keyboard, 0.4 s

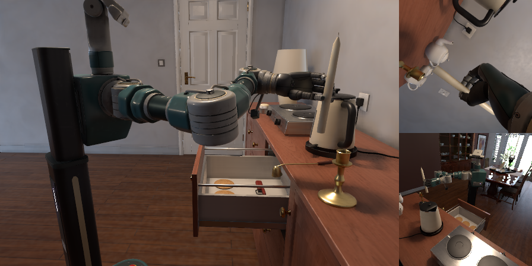R 324 95 652, 40 8 -91, 91 4 40, 14, tips 15 31 124, 21 60 126, 4 60 125, -12 57 122, -28 57 109. Camera 590, 0 27 96, 100 1 0

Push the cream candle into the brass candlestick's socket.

> d17 f10 s51 k6 e1 l1 x14
